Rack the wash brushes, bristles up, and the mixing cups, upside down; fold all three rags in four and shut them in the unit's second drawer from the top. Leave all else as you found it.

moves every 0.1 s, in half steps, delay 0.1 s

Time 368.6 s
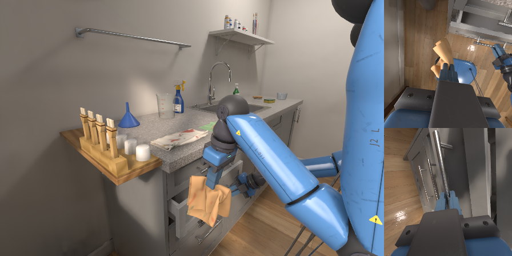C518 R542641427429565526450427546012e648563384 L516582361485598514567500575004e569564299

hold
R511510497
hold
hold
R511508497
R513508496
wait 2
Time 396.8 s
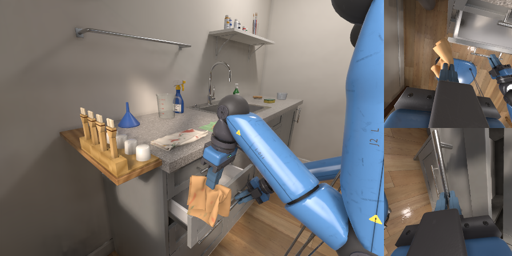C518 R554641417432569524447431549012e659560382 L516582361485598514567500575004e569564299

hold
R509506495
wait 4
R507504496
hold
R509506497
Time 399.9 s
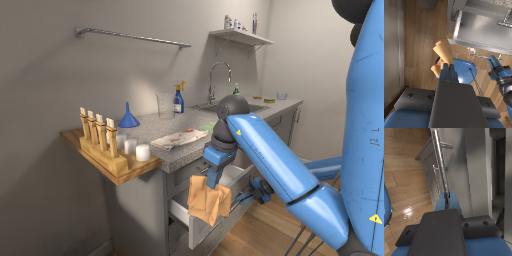C518 R555641416432570524446431549012e661560382 L516582361485598514567500575004e569564299

hold
hold
R506506497
hold
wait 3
R507506496
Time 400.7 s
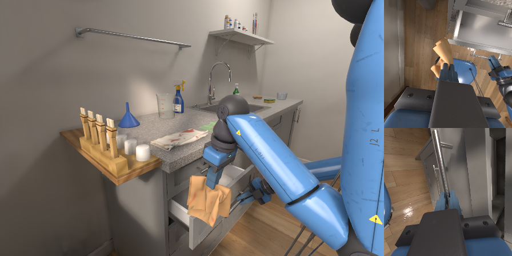C518 R555641416432570524446431549012e661560382 L516582361485598514567500575004e569564299

hold
R507504496
hold
hold
hold
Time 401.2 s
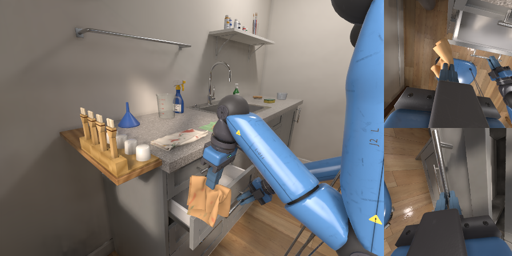C518 R556641416433570523446432549012e661560382 L516582361485598514567500575004e569564299

R506504497
hold
R504504496
hold
R506504497
hold
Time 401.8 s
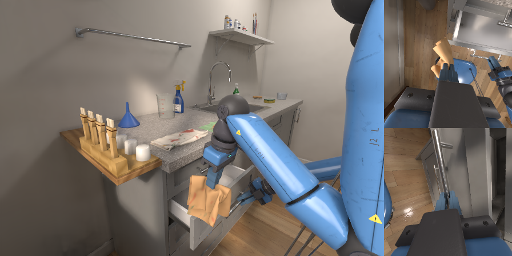C518 R556641415433570524446432549012e662560382 L516582361485598514567500575004e569564299

hold
R506504497
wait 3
R504504496
hold
R504504496
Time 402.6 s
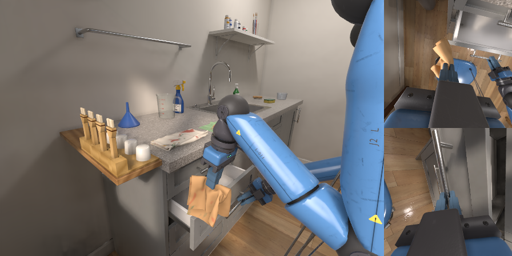C518 R556641415433570524446432549012e662560382 L516582361485598514567500575004e569564299

hold
R507504496
hold
R507504496497500500500
hold
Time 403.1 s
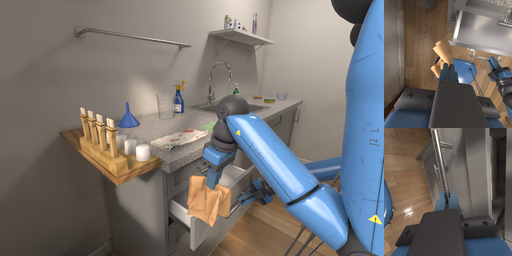C518 R556641415433570524446432549012e662559382 L516582361485598514567500575004e569564299

hold
hold
R507504496
hold
hold
R509504495
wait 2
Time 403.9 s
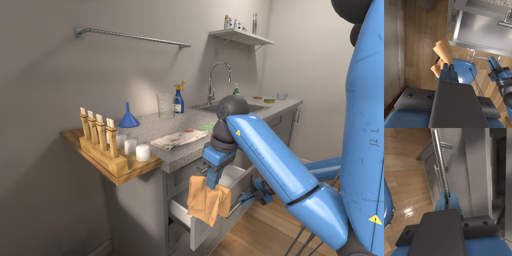C518 R557641415432570523446432549012e663559382 L516582361485598514567500575004e569564299

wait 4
R507504496
hold
hold
R507504496
hold
R509504495
R509504495496502498500
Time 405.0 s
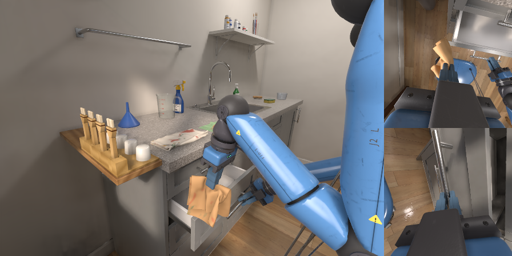C518 R557641415432570523446432549012e663559382 L516582361485598514567500575004e569564299

hold
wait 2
R507504496
hold
R506504494
hold
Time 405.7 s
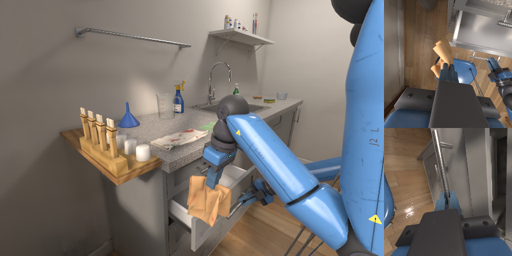C518 R557641414433570523446432550012e663559382 L516582361485598514567500575004e569564299

R507504496
hold
hold
hold
hold
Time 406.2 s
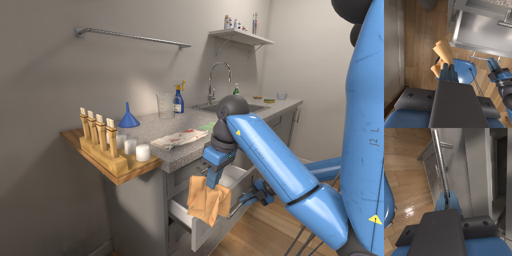C518 R557641414433570523446432550012e663559382 L516582361485598514567500575004e569564299

R507504496
hold
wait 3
R506504494
hold
hold
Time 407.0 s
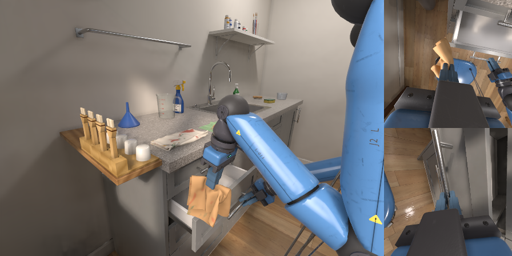C518 R558641414433571523446432550012e664559383 L516582361485598514567500575004e569564299

hold
R506504497
hold
R507504496
R507502496
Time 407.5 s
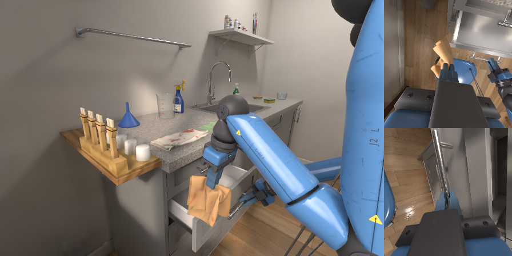C518 R558641414433571523446432550012e664559382 L516582361485598514567500575004e569564299

hold
hold
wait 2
R504504496
hold
hold
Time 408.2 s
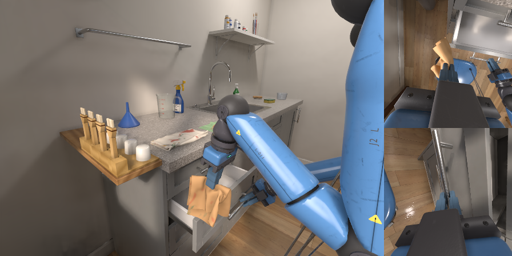C518 R558641413433571523446432550012e664559383 L516582361485598514567500575004e569564299

hold
R506502497
R507502496
hold
hold
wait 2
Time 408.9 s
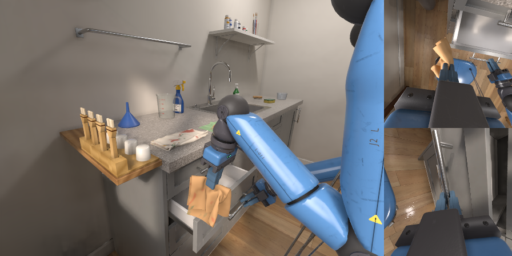C518 R559641413433571523446432550012e665559383 L516582361485598514567500575004e569564299

R504502496
hold
R504502496
hold
R504502496
hold
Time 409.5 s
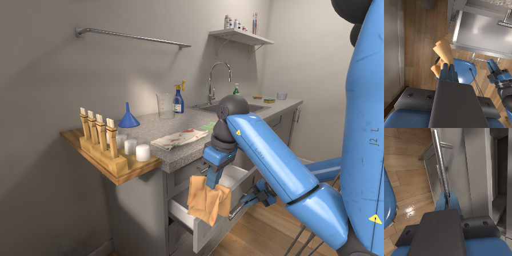C518 R559641413433571523446432550012e665558383 L516582361485598514567500575004e569564299

hold
hold
R504502496
hold
hold
R504504496
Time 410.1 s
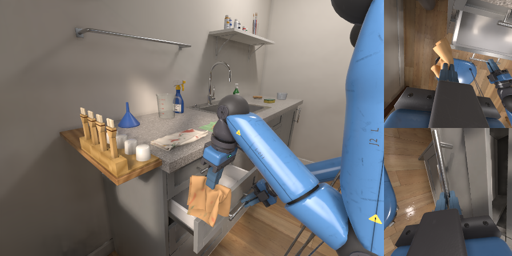C518 R559641412433571523446433550012e665558383 L516582361485598514567500575004e569564299

R504504496496502498500
hold
hold
hold
hold
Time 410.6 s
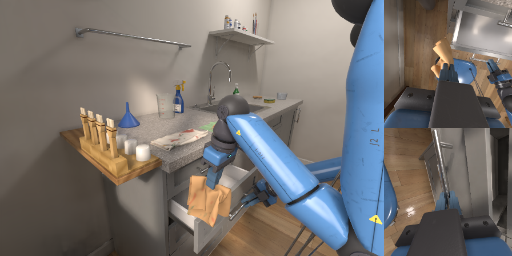C518 R559641412434571523445433550012e665558383 L516582361485598514567500575004e569564299

R504502496
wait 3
R504502496
hold
R504502496
hold
R504502496
hold
hold
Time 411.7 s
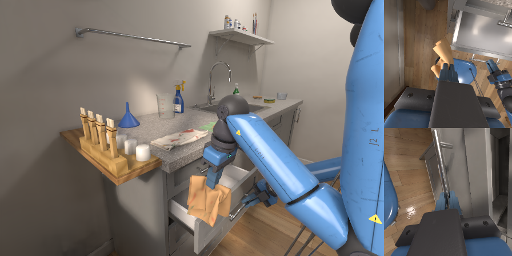C518 R560641412434572522445433551012e666558383 L516582361485598514567500575004e569564299

hold
hold
R504502496
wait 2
R504502496
hold
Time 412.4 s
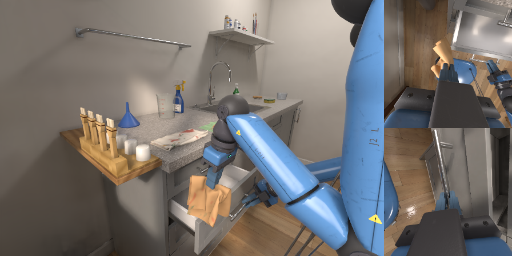C518 R560641411434572522445433551012e666558383 L516582361485598514567500575004e569564299

hold
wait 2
R504502496
hold
hold
R503502497
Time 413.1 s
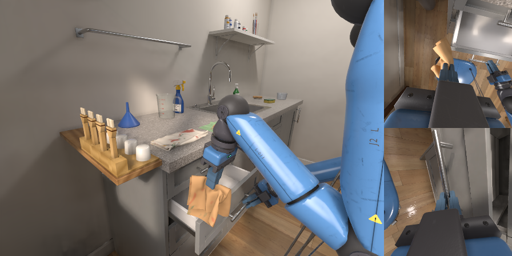C518 R561641411434572522445433551012e666558383 L516582361485598514567500575004e569564299

hold
hold
R503502497
hold
R504502496
hold
hold
R503500497
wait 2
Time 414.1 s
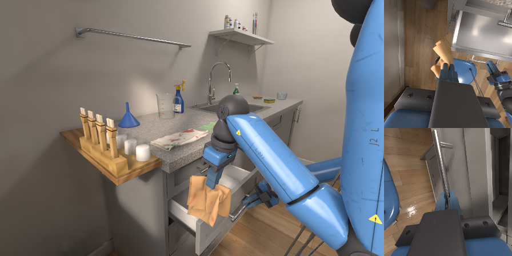C518 R561641411434572522445434551012e667558384 L516582361485598514567500575004e569564299

R500500497
hold
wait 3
R503502497
hold
hold
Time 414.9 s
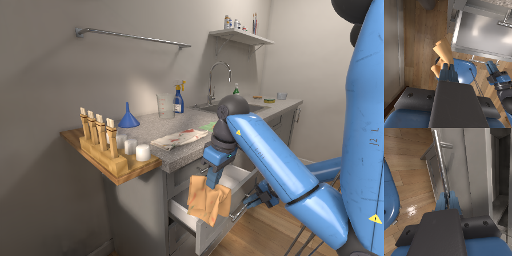C518 R561641411434572522445434551012e667558384 L516582361485598514567500575004e569564299

hold
R502500496
hold
hold
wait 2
R503500497
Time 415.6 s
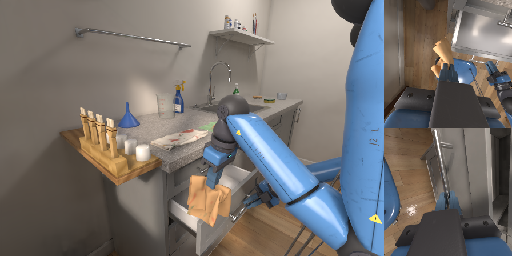C518 R561641410434572522445434551012e667558384 L516582361485598514567500575004e569564299

R502500496497502500500
hold
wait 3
R502500496
R503500497
hold
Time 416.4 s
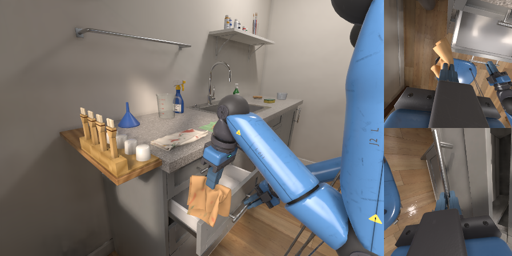C518 R562641410434572522445434551012e668557384 L516582361485598514567500575004e569564299

hold
hold
hold
R503500497
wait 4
R503500497
hold
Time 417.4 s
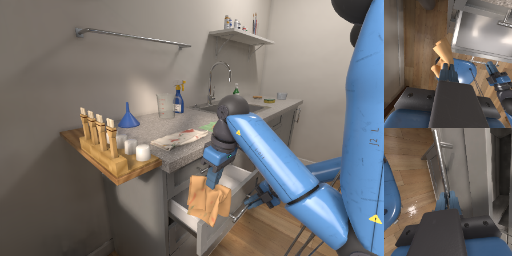C518 R562641410434572522445434551012e668557384 L516582361485598514567500575004e569564299

R502500496
hold
hold
R500500497
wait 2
R502500496
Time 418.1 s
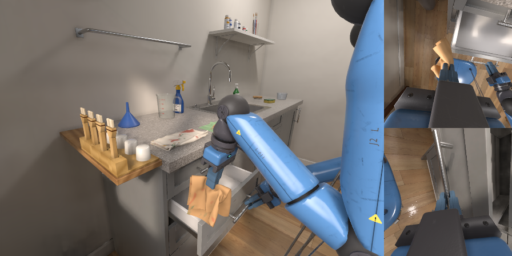C518 R562641409434572522445434551012e668557385 L516582361485598514567500575004e569564299

hold
hold
R500500497
hold
R502500496
hold
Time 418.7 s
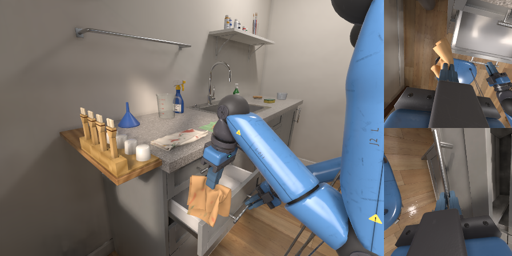C518 R563641409434572522445434551012e669557385 L516582361485598514567500575004e569564299

hold
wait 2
R502500496
hold
R502500496
hold
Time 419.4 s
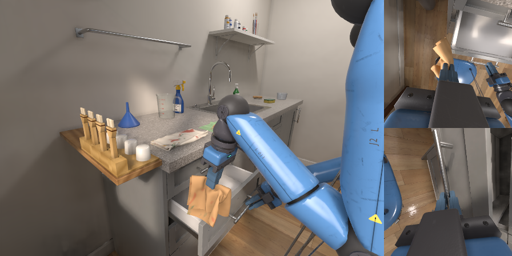C518 R563641409434572522445434551012e669557385 L516582361485598514567500575004e569564299

hold
R502500496
R502500496497502500500
R502498496
hold
hold
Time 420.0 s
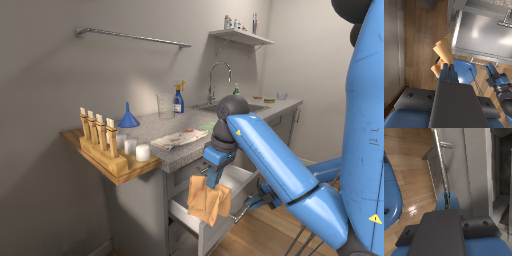C518 R563641408435572522445434551012e669557385 L516582361485598514567500575004e569564299

hold
hold
hold
R500498497
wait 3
R502498496
hold
R502500496496500501500
hold
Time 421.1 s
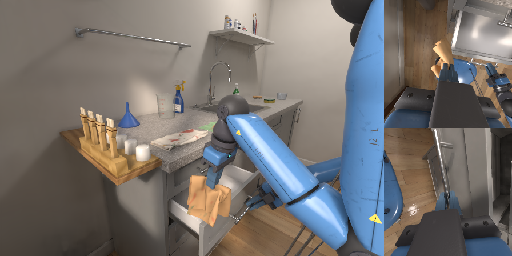C518 R564641408435573522444435551012e670557386 L516582361485598514567500575004e569564299

hold
hold
R502498496
hold
hold
hold
